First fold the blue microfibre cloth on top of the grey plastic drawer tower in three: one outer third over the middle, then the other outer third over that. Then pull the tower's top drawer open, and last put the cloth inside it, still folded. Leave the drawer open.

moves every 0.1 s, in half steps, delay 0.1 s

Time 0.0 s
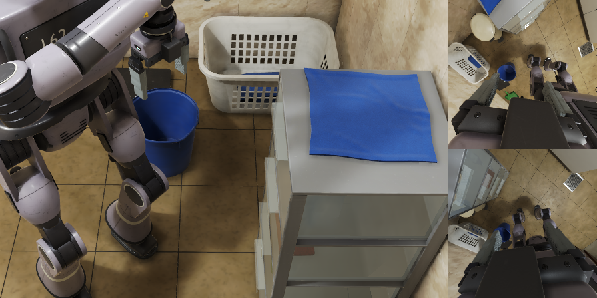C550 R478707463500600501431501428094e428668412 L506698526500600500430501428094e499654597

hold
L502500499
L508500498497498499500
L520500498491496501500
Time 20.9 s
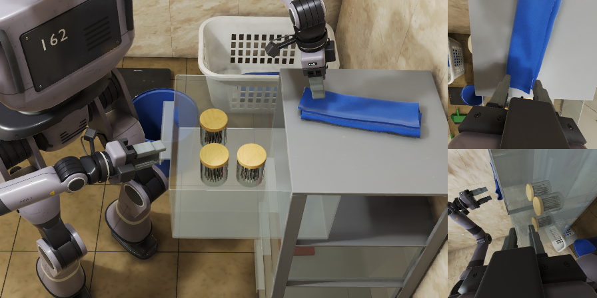C550 R474769468585521549482598490027e366748407 L564743497526597497490500401050e530705567

R468496509
R483496510
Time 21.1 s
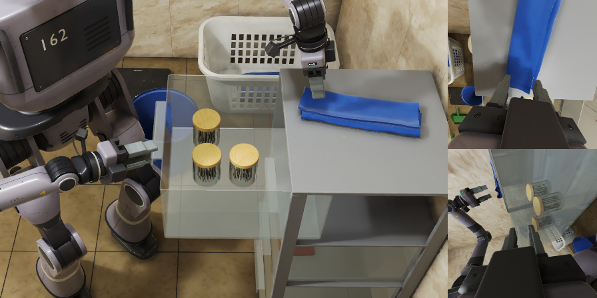C550 R470769468585521549482598490027e361748407 L564743497526597497490500401050e530705567

hold
hold
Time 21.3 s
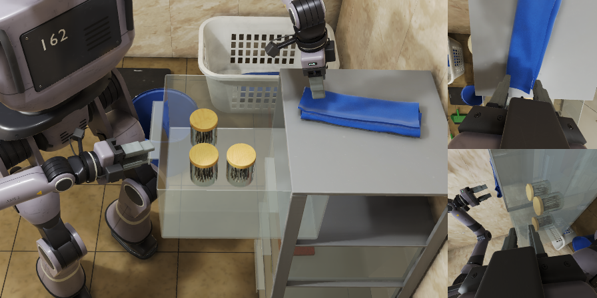C550 R469769468585521549482598490027e360747407 L564743497526597497490500401050e530705567

hold
R497496511499496498529
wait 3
R498498508
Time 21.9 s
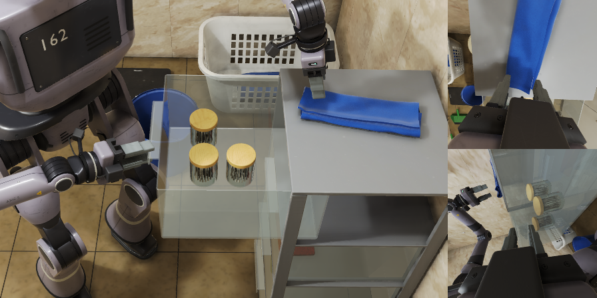C550 R469769468585521549482598490032e359747407 L564743497526597497490500401050e530705567

hold
R497502495
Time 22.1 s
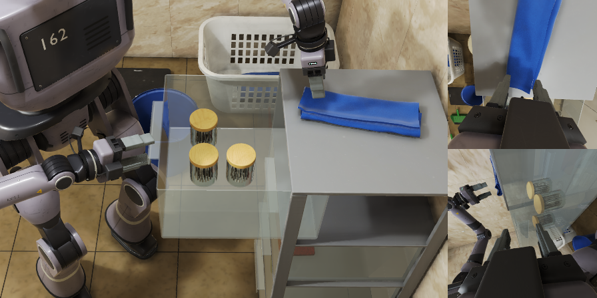C550 R469768469584520550483598490056e360747407 L564743497526597497490500401050e530705567

R492500486
R485500474
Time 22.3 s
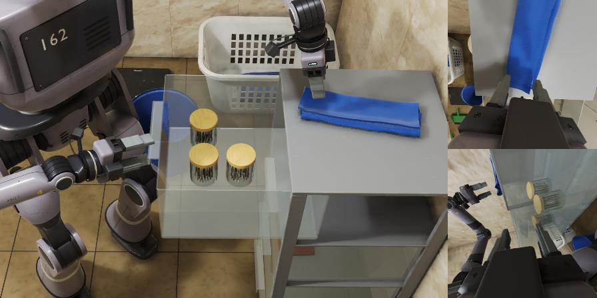C550 R469768469584520550483598489056e360747406 L564743497526597497490500401050e530705567

R479500461
R477500446
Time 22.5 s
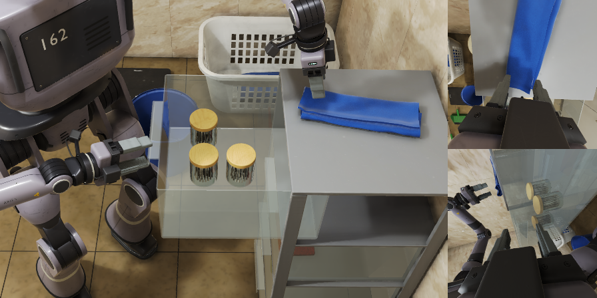C550 R467768466584520550483598489056e359744404 L564743497526597497490500401050e530705567

R481500428
R486502413501500502500 L500508500500502500500
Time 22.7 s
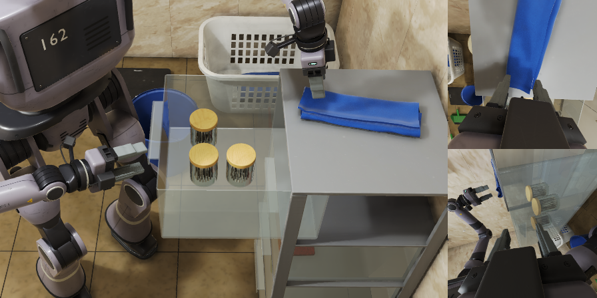C550 R465768461584520550483598489056e357739400 L564743497526597497490500401050e530705567

R488502405e502424452 L500520500500504500500
R487502403e497430464 L498536501500506500500
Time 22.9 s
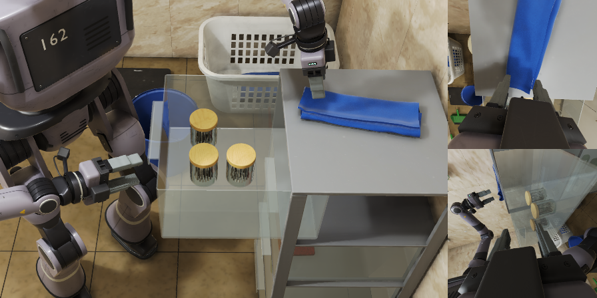C550 R463768452584521550482598489056e357730393 L564743497526597497489500401050e530705567

R482502406e494438474 L497548502500510500500
R474500409e488442479 L497552502500508500500
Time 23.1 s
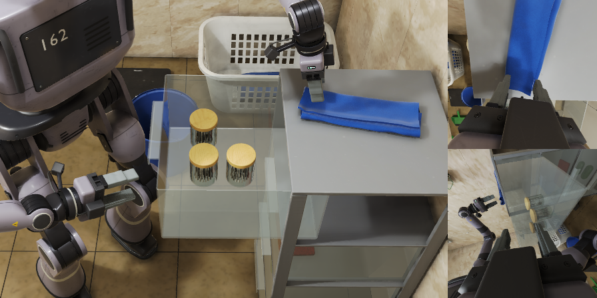C550 R462768441584521551482598490056e357723390 L564747497526597496487500401050e530706567

R462502413 L498548501500506500500
R461500426 L500536500
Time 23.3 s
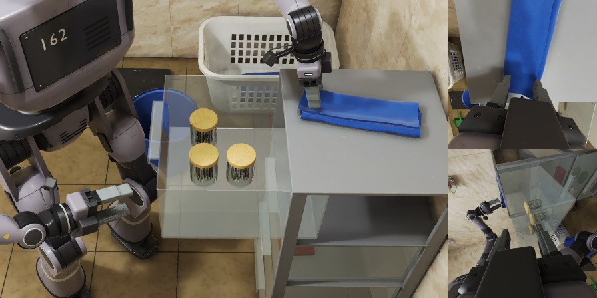C550 R459768431584521551482598489056e356716387 L564753497525597496484500401050e529708569

R466500443 L500524500
R478500467 L500516500
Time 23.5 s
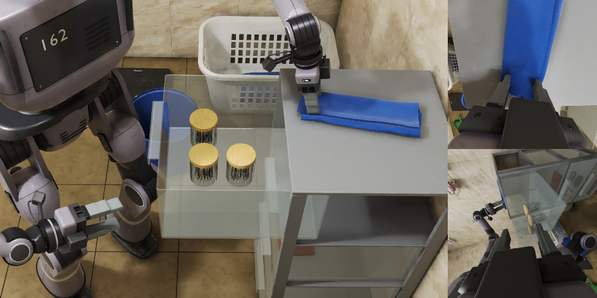C550 R455768423584520550482598490056e353712387 L564757497525597495482500402050e529709569

R491502485
hold
